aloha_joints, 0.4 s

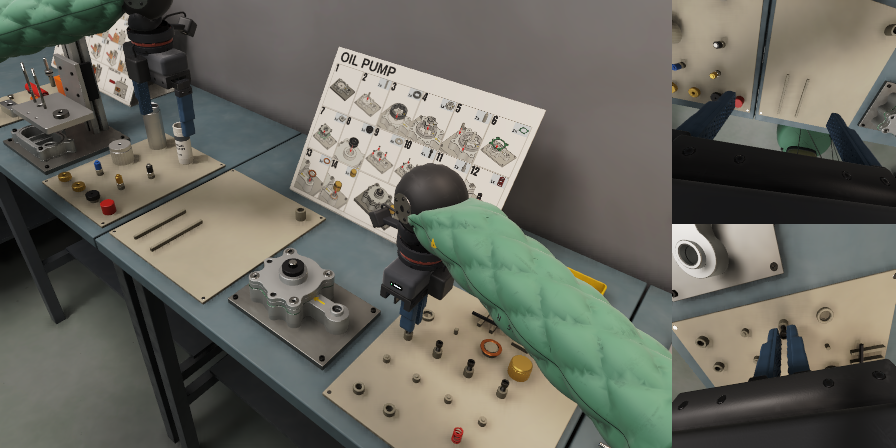R joints 92 44 -88 111 -88 92 -23, 721 -149 828, 0 0 -100, 100 0 0, 9. L joints 97 62 -77 110 99 -106 50, 698 361 983, -1 0 -100, 0 -100 0, 110. Torso joints 459. Base. Camera 251 -380 1388, 62 50 -61, 64 -77 3
[1.688, 1.077, -1.346, 1.922, 1.735, -1.859, 0.877, 1.00, 1.600, 0.775, -1.541, 1.943, -1.543, 1.608, -0.403, 0.08, 0.459, 0.000, 0.000, 0.000]

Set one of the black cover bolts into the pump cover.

[1.688, 1.077, -1.346, 1.922, 1.735, -1.859, 0.877, 1.00, 1.610, 0.774, -1.533, 1.941, -1.531, 1.620, -0.403, 0.06, 0.459, 0.000, 0.000, 0.000]
